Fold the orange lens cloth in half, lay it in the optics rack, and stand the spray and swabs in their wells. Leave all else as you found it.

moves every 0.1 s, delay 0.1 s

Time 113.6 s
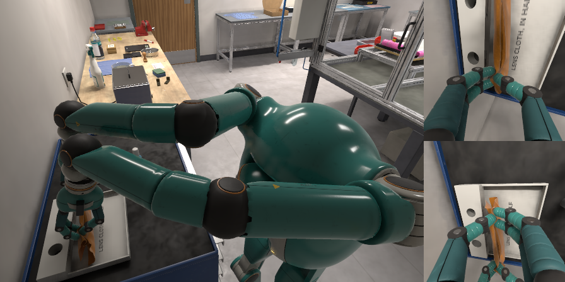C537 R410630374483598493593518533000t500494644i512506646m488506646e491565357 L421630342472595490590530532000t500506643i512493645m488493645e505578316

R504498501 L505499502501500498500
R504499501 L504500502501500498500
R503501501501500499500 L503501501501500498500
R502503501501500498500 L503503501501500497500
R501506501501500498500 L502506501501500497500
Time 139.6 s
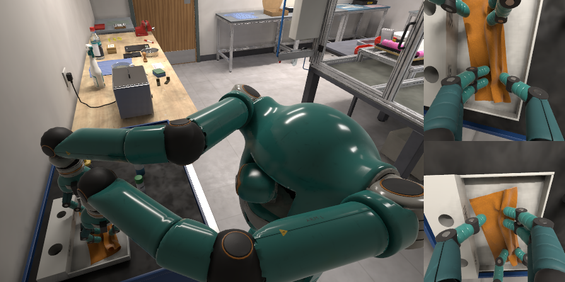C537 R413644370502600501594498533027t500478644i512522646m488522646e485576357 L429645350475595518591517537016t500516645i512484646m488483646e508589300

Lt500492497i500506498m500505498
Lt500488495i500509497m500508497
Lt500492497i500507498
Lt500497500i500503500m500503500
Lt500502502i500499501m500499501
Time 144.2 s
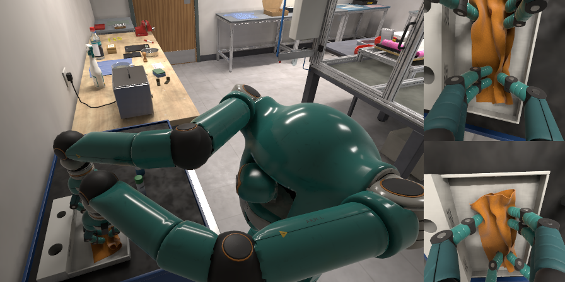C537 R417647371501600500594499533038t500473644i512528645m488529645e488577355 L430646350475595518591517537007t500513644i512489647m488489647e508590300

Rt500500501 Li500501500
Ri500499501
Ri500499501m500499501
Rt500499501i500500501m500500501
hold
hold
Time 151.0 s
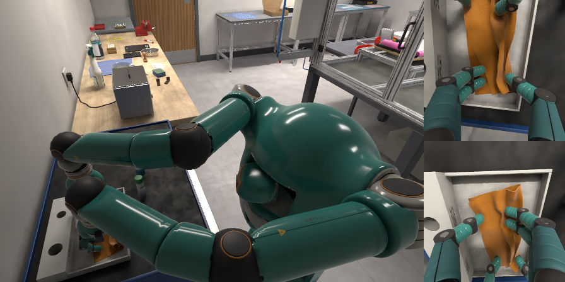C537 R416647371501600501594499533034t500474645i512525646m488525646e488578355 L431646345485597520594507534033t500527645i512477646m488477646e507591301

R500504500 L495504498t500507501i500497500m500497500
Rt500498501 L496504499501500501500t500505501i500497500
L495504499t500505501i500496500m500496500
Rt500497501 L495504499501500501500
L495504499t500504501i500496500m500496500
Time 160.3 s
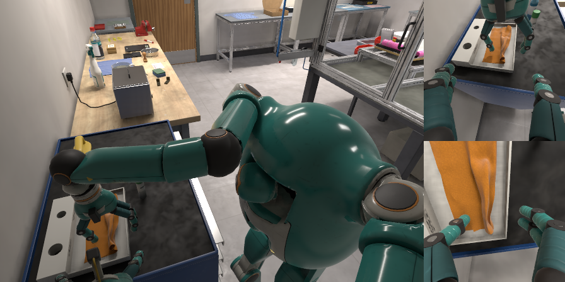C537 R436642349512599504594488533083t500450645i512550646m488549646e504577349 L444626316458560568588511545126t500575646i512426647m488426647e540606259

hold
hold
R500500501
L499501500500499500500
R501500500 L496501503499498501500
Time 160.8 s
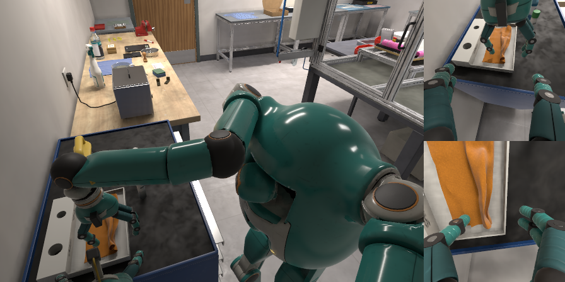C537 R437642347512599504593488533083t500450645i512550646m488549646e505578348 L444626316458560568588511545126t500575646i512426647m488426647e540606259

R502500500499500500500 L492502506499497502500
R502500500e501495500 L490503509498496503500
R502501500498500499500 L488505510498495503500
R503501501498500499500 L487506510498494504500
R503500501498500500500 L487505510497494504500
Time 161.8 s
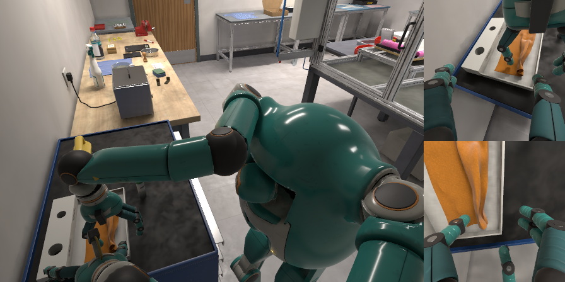C537 R439643347514599498593488534083t500450645i512550646m488549646e506576349 L432631325439559553576526560126t500575646i512426647m488426647e535606262

R500506500 L493510508
R500506500 L493512507
R500505500 L494513506
L494511505500499501500
L494508503
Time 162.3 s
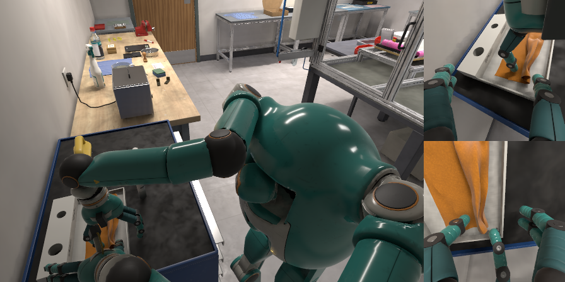C537 R439645347514599498593488534083t500450645i512550646m488549646e505577348 L428638329435558549573528562126t500575646i512426647m488426647e532609265

L494507500500500500500
L494506498
L495505498
L497504499
L499503500
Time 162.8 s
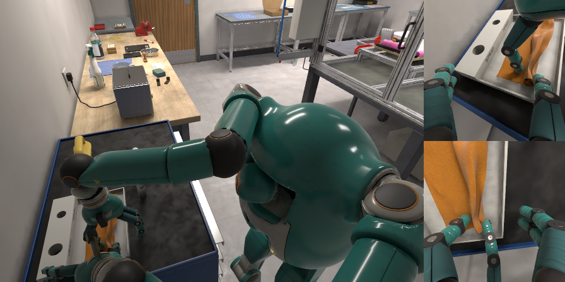C537 R439645347514599498593488534083t500450645i512550646m488549646e506577348 L425641330435558549573529563126t500575646i512426647m488426647e530611267

L499503499
L499503499
Rt500501501 Lt500500499
L500502500
hold
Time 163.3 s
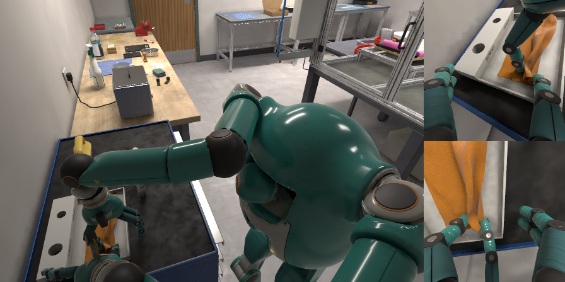C537 R439645347513599498593488534083t500450645i512550646m488549646e506577348 L424642329435557549573528563126t500575646i512426647m488426647e530612268

hold
L500497500
L500493500
L498490500
L497492500
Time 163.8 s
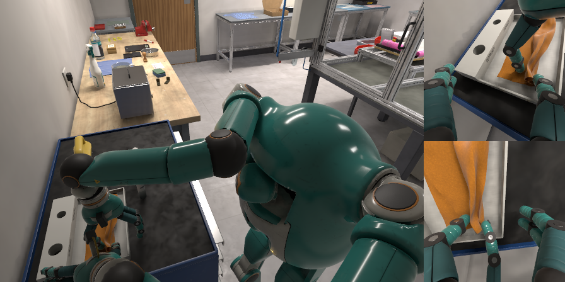C537 R439645347513599498593488534082t500450646i512550646m488549646e506577348 L424641329435558549573529563126t500575645i512426647m488426647e530611268

L495497500
Rt500500499 L494502500
L495505499
L497506499
L499507499
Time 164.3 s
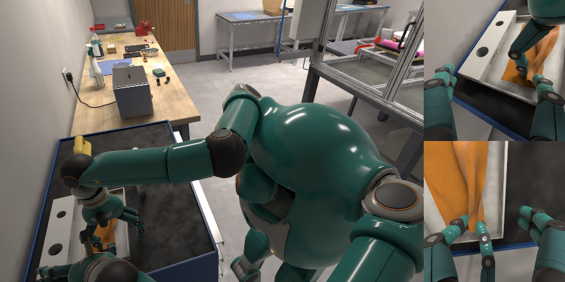C537 R439645347513599498593488534083t500450645i512550646m488549646e506577348 L422641329435558549573529563126t500575645i512426647m488426647e528610269

L500507500
hold
hold
Rt500501501 L500503500
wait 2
R500502500
R500503500 Lt500501501
L501503500
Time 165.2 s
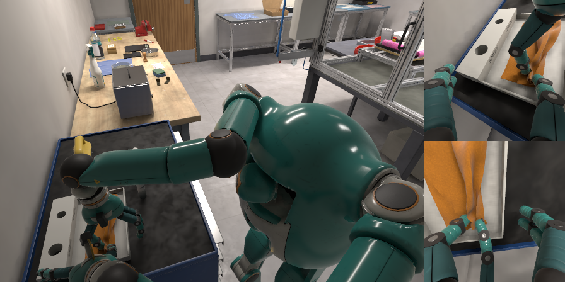C537 R439645347513599498593488534082t500450646i512550646m488549646e506577348 L422642329435557550573528563126t500574645i512426647m488426647e528612269

L502503501t500502500
L503504501
L503504501
L503504501t500503498
L503504501
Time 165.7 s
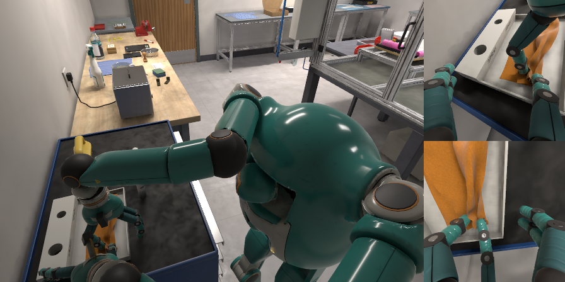C537 R439645347513599497593489534082t500450646i512550646m488549646e506577348 L423642330435557550572528563126t500574647i512426647m488426647e529612269

L503503501
L503503501t500505498
L503503501t500505498
Rt500499500 L503503501t500505497
L502503501
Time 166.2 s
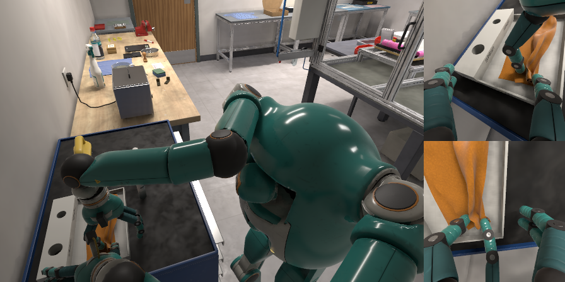C537 R439645347513599497593489534082t500450646i512550646m488549646e506577348 L424642330435557549572528563126t500574646i512426647m488426647e530612268

Lt500504498
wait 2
Lt500502500
Lt500501500
hold
R500501500 L500504500t500501499
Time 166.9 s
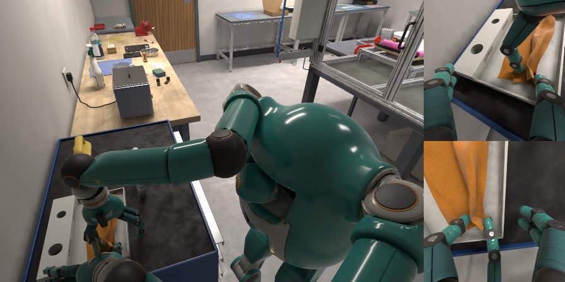C537 R439645347513599497593489534082t500450646i512550646m488549646e506577348 L425642330435557549572528563126t500577645i512426647m488426647e530612268

Rt500497500i500501500m500501500 Lt500500499
R499501499
R498501499t500495500i500502500m500503500
R497501499 L499504499
R497500499t500494499i500503500m500503500 Lt500500501
R497501499
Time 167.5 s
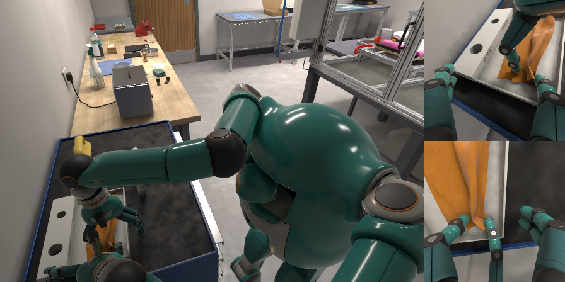C537 R439645347514599498593488534087t500447646i512551646m488551646e505577348 L425642330435557550573528563126t500576644i512426647m488426647e530612268

R497501499t500494499i500503500m500503500 Lt500499501
Rt500495500
R497500500t500494500i500503500m500504500 Lt500499501
R497500499i500503500
R497501499t500496500i500504500m500503500 Lt500498501
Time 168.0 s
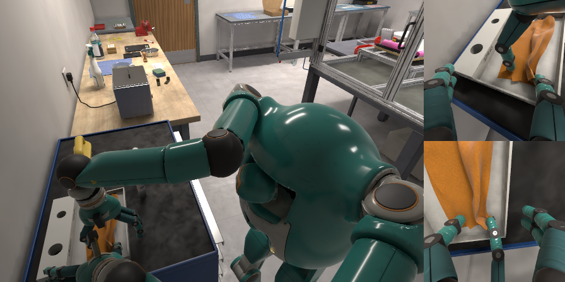C537 R438645346514599498593488534097t500440645i512555646m488555646e504577349 L425642330435557550573528563126t500576645i512426647m488426647e530612268

Rm500502500
R498500500t500497500i500503500m500503500 Lt500498500
R497500499
R497500499i500503500m500503500
R497500499t500501500
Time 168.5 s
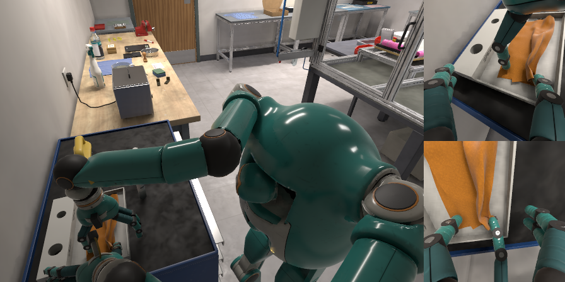C537 R437645346514599498593488534106t500436645i512559647m488559647e503577349 L425642330435557550573528563126t500575645i512426647m488426647e530612268

Rt500500501i500503500m500503500
R498500499
R498500499t500498500i500503500m500503500
R497500499
Rm500502500
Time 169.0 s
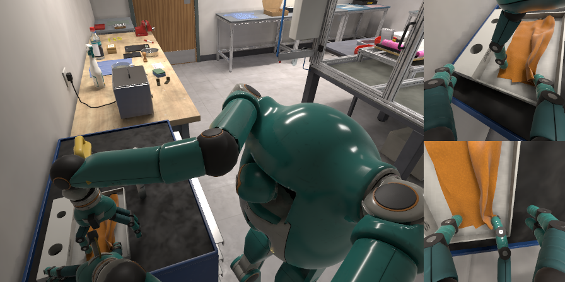C537 R436645345514599498593488534110t500436646i512563647m488563647e502577349 L425643330435557550573528563126t500575645i512426647m488426647e530612268

R499501500
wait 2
Lt500498501
R500499500t500504500i500499500m500499500
R500496501500500501500t500508501i500495501m500495501
R499494501501500502500t500505500i500495500m500495500
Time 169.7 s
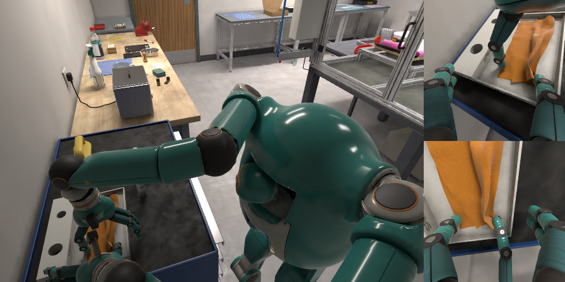C537 R435645345514599498593488534112t500435645i512564647m488564647e501577350 L425643330435557550573528563126t500575645i512426647m488426647e530612268

R498493501501500502500t500501500i500499500m500499500
R498494502501500502500t500500501i500499500m500499500
R498495503501500503500t500499500i500498500m500498500
R497498503501500503500t500509500i500489500m500489500
R496500503501500502500t500511500
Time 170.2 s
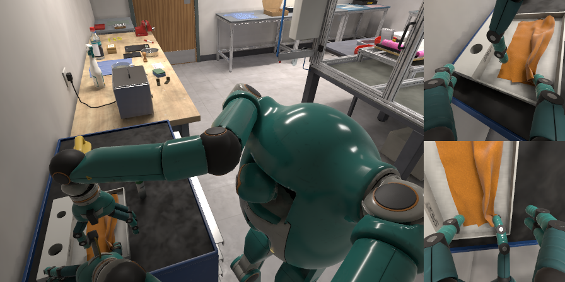C537 R434641347510600499594491534103t500440646i512560647m488560647e503576349 L425643330435557550573528563126t500575645i512426647m488426647e530612268

R494501503501500502500t500509500i500489500m500489500
R493500503500500502500t500506500i500489500m500489500
R493500502500500502500i500489500m500489500
R494501502501500503500t500505500i500489500m500489500
R496501501t500507500i500488500m500488500
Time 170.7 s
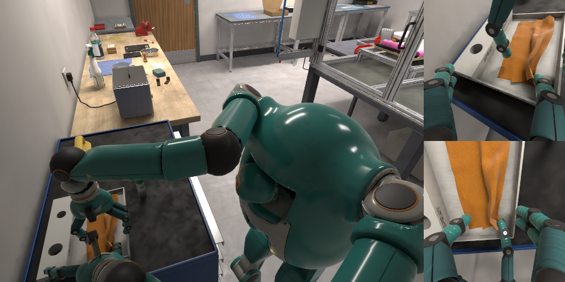C537 R432641348505600500594495534074t500452646i512542647m488543647e503577349 L425643330435557550573527563126t500575645i512426647m488426647e530612268

R499502500500500501500t500509500i500488500m500488500
R499503500t500509500i500487500m500487500
R500505500t500511499i500494499m500493499
R500506500t500512499i500494499m500494499
R500507500t500512500i500496500m500496500
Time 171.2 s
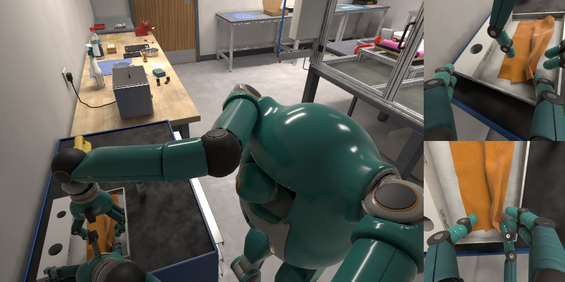C537 R431643349503600501594497534045t500464646i512526647m488526647e503578349 L425643330435557550573528563126t500575645i512426647m488426647e530612268

R499507500t500501500i500497500m500497500
R499506500t500504499i500494499m500494499
R499504499t500501500i500499500m500499500
Rt500506499i500498499m500498499
Rt500502501i500502501m500502501 Lt500499501
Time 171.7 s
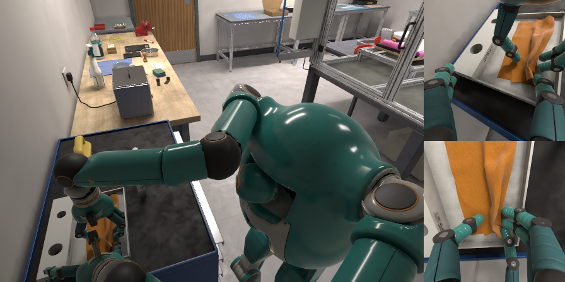C537 R430646349503600501594497534030t500474645i512520646m488520646e503579349 L425643330435557550573527563126t500575645i512426647m488426647e530612268

R500500500t500501500i500499500m500499500
Rt500504499i500496499m500496499
Rt500501500i500499500m500499500
Rt500504499i500498500m500498500
Rt500502501i500500501m500500501
Rt500502500i500499500m500499500
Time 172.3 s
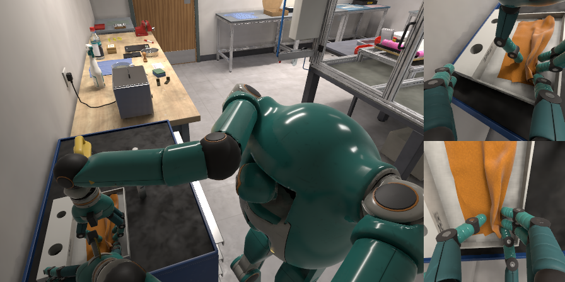C537 R431646349503600501594497534024t500478645i512519646m488519646e503579349 L425642330435557550573528563126t500575646i512426647m488426647e530612268

Rt500506499i500495499m500495499
Rt500501500i500500501m500500501
Rt500502501i500498501m500498501
R500501500t500501500i500499500m500499500 Lt500499500
Rt500506498i500495498m500495498
Rt500501499i500498499m500498499
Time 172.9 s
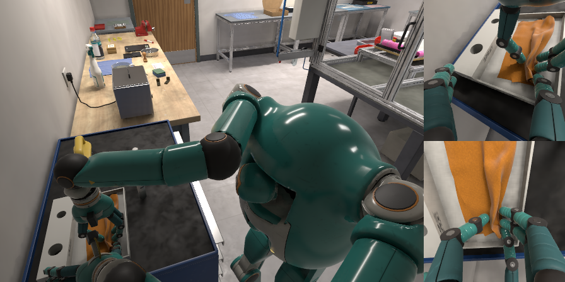C537 R431646349503600501594497534016t500483645i512516647m488516647e503579349 L425642330435557550573527563126t500575646i512426647m488426647e530612268

Rt500504499i500496499m500496499
R500501501t500506498i500494498m500494498
Rt500508497i500494498m500493498
Rt500506498i500495499
Rt500504499i500496499m500496499
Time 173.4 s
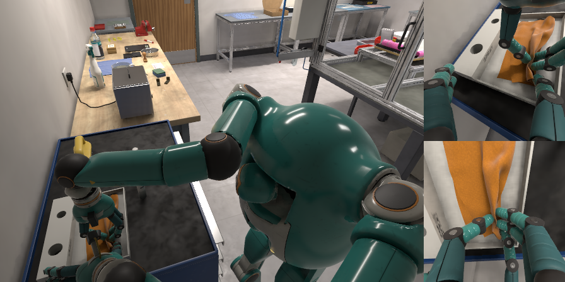C537 R431646349503600501594497534000t500492642i512509644m488509644e503579349 L425642330435557550573528563126t500575645i512426647m488426647e530612268

R500501499
Rt500503500i500497500m500497500
Rt500503499
Rt500504499i500496499m500496499
Rm500496499
Rt500504499i500496499m500496499
hold
Rt500505498i500495498m500495498
R499500500i500495498
hold
R499500500
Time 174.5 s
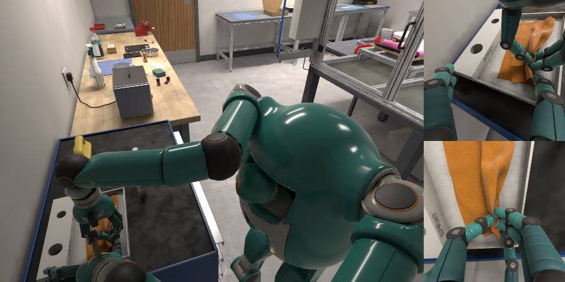C537 R431646349503600501594497534000t500493643i512506645m488506645e503579349 L425642330435557550573528563126t500575645i512426647m488426647e530612268

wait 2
R499498500
R499495500
R499493499
R498492499
R498491499
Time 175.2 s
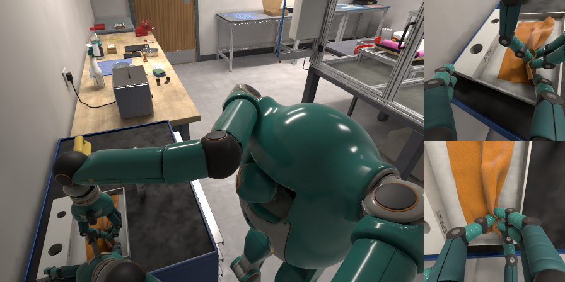C537 R431644348503600501594497534000t500493643i512506645m488506645e503579349 L425642330435557550573528563126t500575646i512426647m488426647e530612268

R498491499
R497492499m500495498
R495492499
R494492499
R494493498
